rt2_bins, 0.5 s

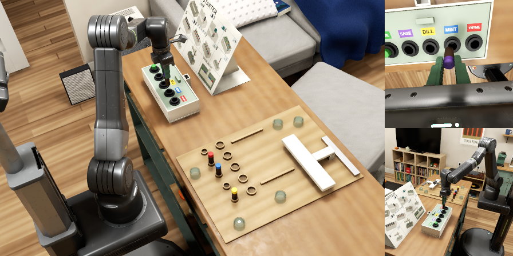R 428 437 177, 0 0 -100, -1 -100 0, 18. Base. Camera 7 -916 1432, 23 62 -75, 90 -43 -8

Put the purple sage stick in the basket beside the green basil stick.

0 127 205 122 128 128 128 255 128 128 128
